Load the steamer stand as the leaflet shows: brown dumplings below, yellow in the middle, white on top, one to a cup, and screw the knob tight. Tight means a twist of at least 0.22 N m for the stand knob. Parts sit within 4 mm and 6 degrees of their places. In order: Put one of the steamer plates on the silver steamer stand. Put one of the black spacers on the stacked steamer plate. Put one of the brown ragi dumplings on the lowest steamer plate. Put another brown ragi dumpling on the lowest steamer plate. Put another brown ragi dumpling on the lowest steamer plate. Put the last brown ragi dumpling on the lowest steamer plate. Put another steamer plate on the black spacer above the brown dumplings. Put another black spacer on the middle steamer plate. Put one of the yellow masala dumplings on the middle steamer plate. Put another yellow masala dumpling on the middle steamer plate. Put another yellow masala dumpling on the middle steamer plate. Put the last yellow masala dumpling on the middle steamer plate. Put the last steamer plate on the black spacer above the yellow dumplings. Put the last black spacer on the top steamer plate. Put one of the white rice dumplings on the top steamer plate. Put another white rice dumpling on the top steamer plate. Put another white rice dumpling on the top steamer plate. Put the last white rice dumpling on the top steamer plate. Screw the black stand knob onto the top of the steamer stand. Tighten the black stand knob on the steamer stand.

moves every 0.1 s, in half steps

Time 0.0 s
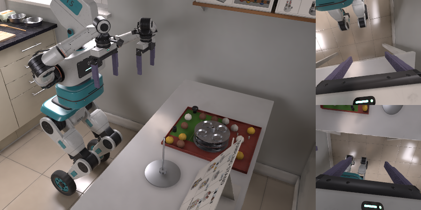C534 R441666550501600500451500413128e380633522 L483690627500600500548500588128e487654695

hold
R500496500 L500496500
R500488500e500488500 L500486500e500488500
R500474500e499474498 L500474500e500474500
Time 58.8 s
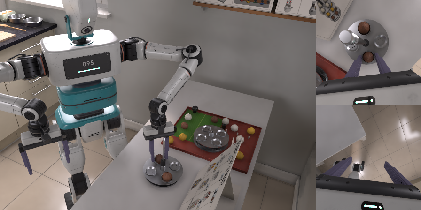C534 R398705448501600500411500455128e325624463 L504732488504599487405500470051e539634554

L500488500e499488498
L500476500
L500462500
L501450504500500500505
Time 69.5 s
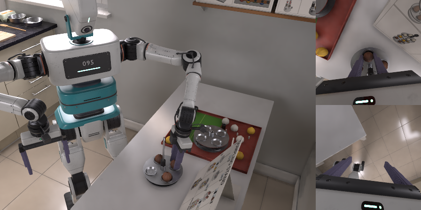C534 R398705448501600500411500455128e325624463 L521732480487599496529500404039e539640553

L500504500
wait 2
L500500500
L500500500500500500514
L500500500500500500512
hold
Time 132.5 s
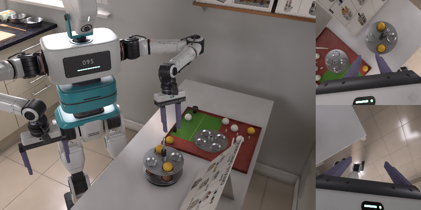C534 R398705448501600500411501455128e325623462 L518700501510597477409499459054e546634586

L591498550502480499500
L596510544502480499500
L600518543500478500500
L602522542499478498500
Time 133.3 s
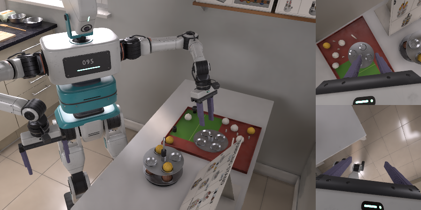C534 R398705448501600500411501455128e325623462 L563705523517597481427499432054e541638610

L600518539499478498500
L597518539499480498500
L594518538500480497500
L596518537500480497500
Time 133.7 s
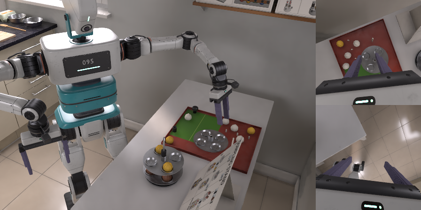C534 R398705448501600500411501455128e325623462 L584709531520597484439499421054e541639611

L595518540500480497500
L596518541498478497500
L595518540498478497500
L596518537500480497500
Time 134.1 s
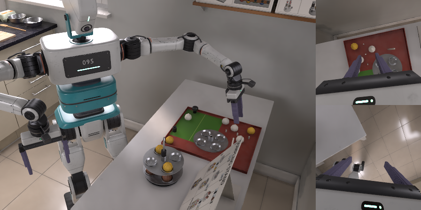C534 R398705449501600500411501455128e325623462 L606713541523596486452499412054e542639607

L595520533500480497500
Re501500502 L590524529500482497500e513502439
L568538522500486497500
L545546514500492497500
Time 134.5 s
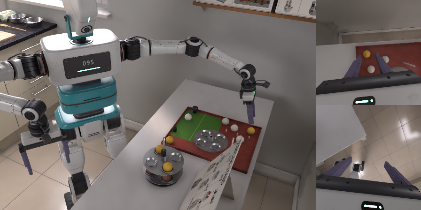C534 R398705448501600500411500455128e325623463 L624719548525596490464499407054e545641595

L519546506500496497500
L506532501
L500516500
L499504498500500500500
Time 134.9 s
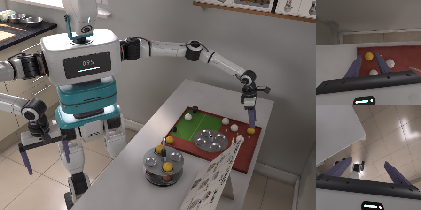C534 R398705448501600500411500455128e325623463 L627727549526596490466500406054e545644592

hold
hold
hold
L500510500
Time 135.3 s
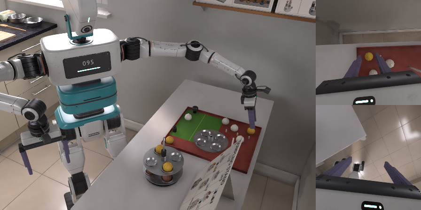C534 R398705448501600500411500455128e325623463 L627727549526596490466500406054e545644591

L500520500
L500530500
L500534500
L500532500
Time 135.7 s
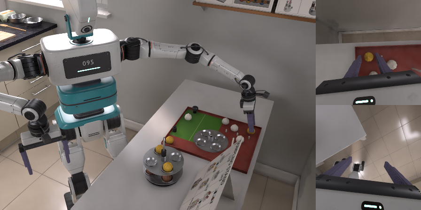C534 R398705448501600500411500455128e325623463 L627734549526596490466500406054e545646589

L500528500
L499524498
L499520498
L500510500
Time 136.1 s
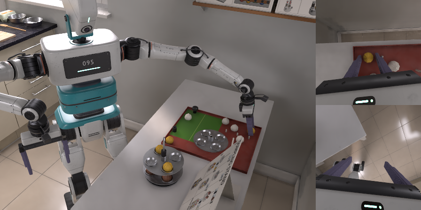C534 R398705448501600500411500455128e325623463 L626738548526596490466500406054e545649587

hold
hold
L500500500500500500497
L500500500500500500496
L500500500500500500509
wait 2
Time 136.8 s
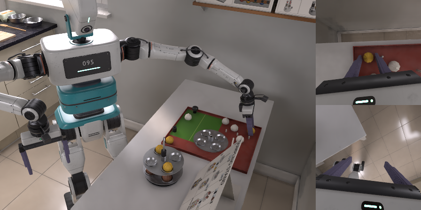C534 R398705448501600500411500455128e325623463 L626739548526596490466500406050e545649587

L500500500500500500497
hold
L499500498500500500497
hold
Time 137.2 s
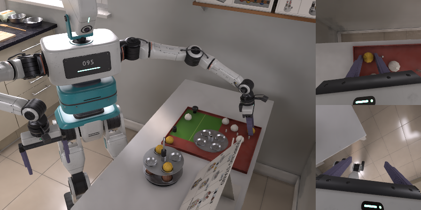C534 R398705448501600500411500455128e325623463 L626739548526596490466500406047e545649587

L500500500500500500497
hold
L500500500500500500497
hold
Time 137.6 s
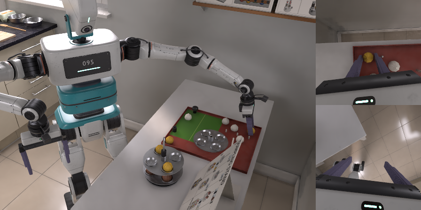C534 R398705448501600500411500455128e325623463 L626739548526596490466500406044e545649587

L500500500500500500497
hold
hold
L500500500500500500497
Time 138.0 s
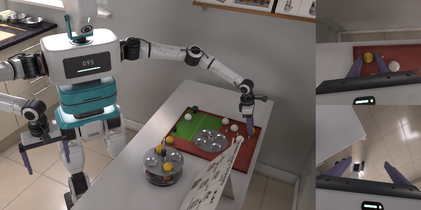C534 R398705448501600500411500455128e325623463 L626738548526596490466500406047e545649587

hold
L500500500500500500497
hold
L500500500500500500497
